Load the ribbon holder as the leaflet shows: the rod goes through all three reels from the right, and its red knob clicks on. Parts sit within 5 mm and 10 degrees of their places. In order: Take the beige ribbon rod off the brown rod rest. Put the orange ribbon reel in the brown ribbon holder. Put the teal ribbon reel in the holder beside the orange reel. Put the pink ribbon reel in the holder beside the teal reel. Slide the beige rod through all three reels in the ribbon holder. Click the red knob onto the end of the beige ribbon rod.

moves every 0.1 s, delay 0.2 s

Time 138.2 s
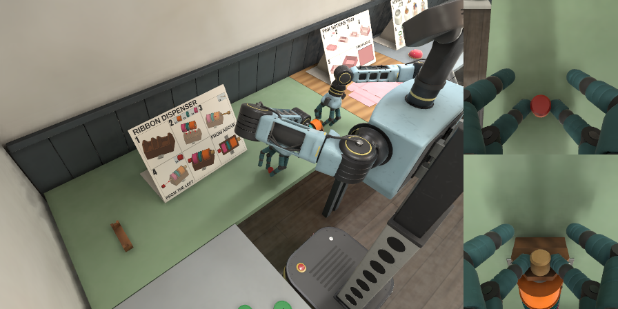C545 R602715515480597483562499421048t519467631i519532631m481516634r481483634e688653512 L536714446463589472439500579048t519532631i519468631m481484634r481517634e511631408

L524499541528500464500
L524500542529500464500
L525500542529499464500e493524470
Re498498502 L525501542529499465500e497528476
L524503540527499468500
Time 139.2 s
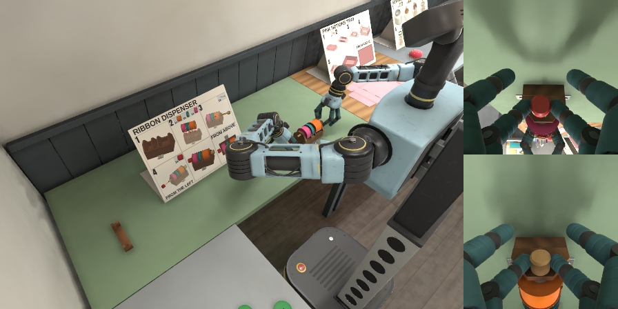C545 R602715515480597484562499421048t519467631i519532631m481516634r481483634e688653512 L558715480548580537439500579048t519532631i519468631m481484634r481517634e507647391

L506504503
hold
hold
hold
hold
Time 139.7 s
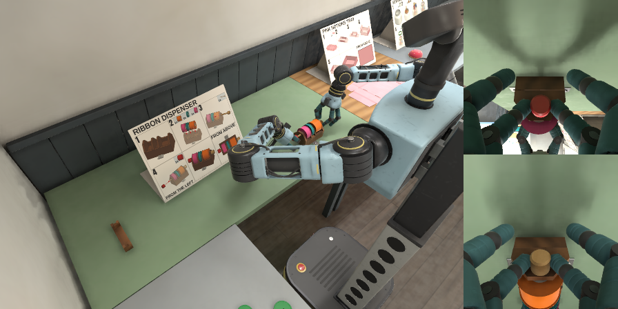C545 R602715515480597483562499421048t519467631i519532631m481516634r481483634e688653512 L562717484552575541438500579048t519532631i519468631m481484634r481517634e509651393

hold
hold
R501500499
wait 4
L501499499
L502498499500499500500
L504498500
L505498502
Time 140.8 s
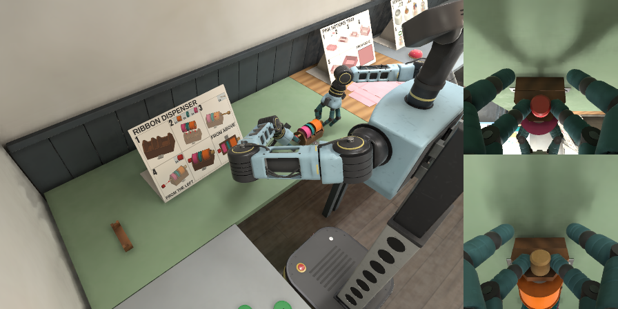C545 R602715515480597483562499421048t519467631i519532631m481516634r481483634e688653512 L562717484552575541438500579048t519532631i519468631m481484634r481517634e509651393

L507499503
L507499504
L508499504
L507499504
L506500504
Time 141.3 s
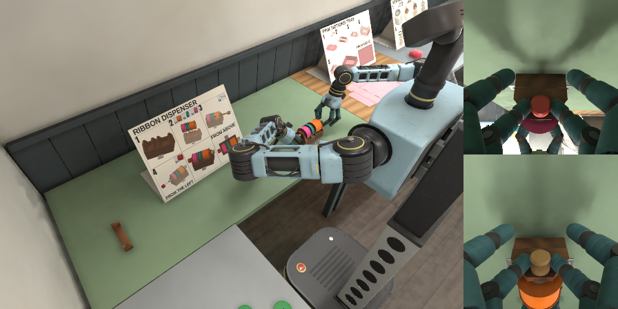C545 R602715515480597483562499421048t519467631i519532631m481516634r481483634e688653512 L564717485552575542438500578048t519532631i519468631m481484634r481517634e509651394

L505500503
L505500502
L503499501
L501499499
L499499498
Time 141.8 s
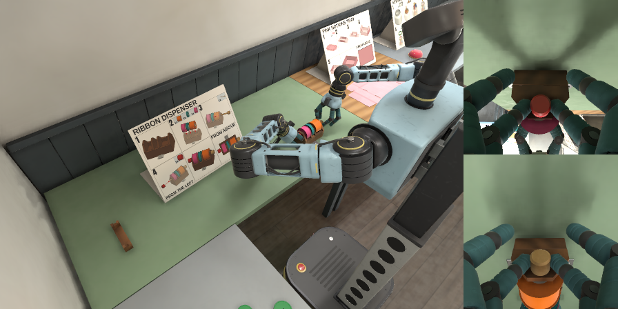C545 R602715515480597483562499421048t519467631i519532631m481516634r481483634e688653512 L566717487552575542438500578048t519532631i519468631m481484634r481517634e510652397

L498500496
L497500496
hold
hold
L499499498
